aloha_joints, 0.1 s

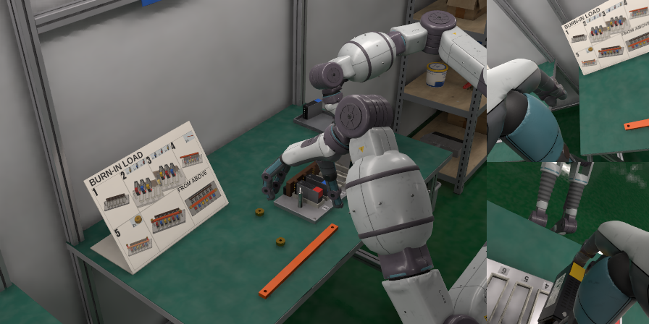R joints 138 50 -108 106 126 -86 -100, 616 -206 153, 16 -9 -98, -86 48 -19, 59, tips 22 4 153, 22 111 155, 9 56 79. L joints 93 71 -14 119 81 -109 34, 567 438 417, 0 0 -100, -100 0 0, 119, tips 21 14 152, 30 -130 154, 6 -130 154. Torso joints 400. Base. Camera 289 1453 1176, 32 -78 -54, -93 -36 -3
[1.619, 1.244, -0.250, 2.073, 1.410, -1.903, 0.587, 1.00, 0.021, 0.014, 0.152, 0.030, -0.130, 0.154, 0.006, -0.130, 0.154, 2.407, 0.871, -1.891, 1.853, 2.196, -1.509, -1.739, 0.50, 0.022, 0.004, 0.153, 0.022, 0.111, 0.155, 0.009, 0.056, 0.079, 0.400, 0.000, 0.000, 0.000]

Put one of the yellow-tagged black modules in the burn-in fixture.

[1.616, 1.246, -0.247, 2.075, 1.412, -1.901, 0.590, 1.00, 0.021, 0.014, 0.152, 0.030, -0.130, 0.154, 0.006, -0.130, 0.154, 2.375, 0.778, -1.882, 1.793, 2.171, -1.521, -1.839, 0.37, 0.022, 0.021, 0.154, 0.023, 0.093, 0.155, 0.009, 0.056, 0.079, 0.401, 0.000, 0.000, 0.000]
